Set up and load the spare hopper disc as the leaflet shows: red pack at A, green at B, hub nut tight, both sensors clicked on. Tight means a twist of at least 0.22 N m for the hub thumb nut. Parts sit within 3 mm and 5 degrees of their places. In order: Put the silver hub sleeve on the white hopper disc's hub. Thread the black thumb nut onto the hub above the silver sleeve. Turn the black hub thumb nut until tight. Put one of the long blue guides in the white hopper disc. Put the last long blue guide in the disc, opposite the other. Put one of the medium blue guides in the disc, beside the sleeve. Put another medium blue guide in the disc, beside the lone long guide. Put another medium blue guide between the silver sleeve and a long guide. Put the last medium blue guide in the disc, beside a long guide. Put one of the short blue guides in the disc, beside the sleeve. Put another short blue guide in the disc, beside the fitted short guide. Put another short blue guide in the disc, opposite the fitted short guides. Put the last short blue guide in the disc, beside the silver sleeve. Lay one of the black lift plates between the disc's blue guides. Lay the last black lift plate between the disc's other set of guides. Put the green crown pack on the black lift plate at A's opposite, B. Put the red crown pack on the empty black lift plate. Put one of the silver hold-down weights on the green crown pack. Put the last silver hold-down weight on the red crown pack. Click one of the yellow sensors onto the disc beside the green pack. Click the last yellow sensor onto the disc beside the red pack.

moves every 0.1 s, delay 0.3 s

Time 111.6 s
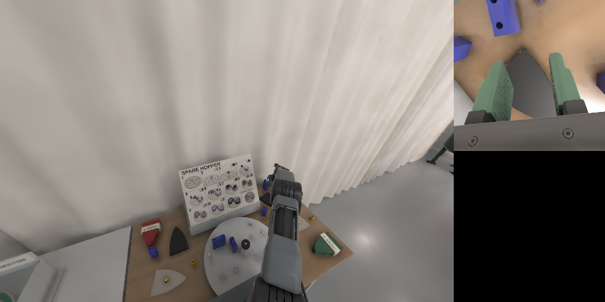C533 R577688436499591541600500502039e551605344

B514500500
B528500500
B537500500
B537500500
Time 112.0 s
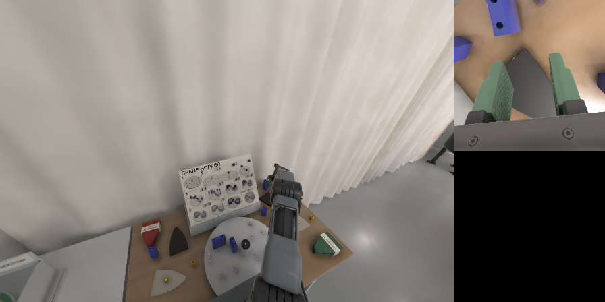C533 R577688436499591541600500502039e551605344

B526500500
hold
hold
hold
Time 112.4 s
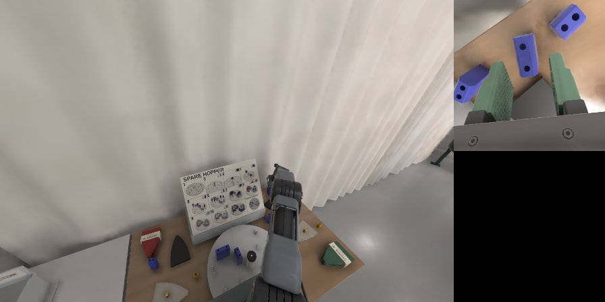C533 R577688436499591541600500502039e551605344

hold
hold
hold
R501509500
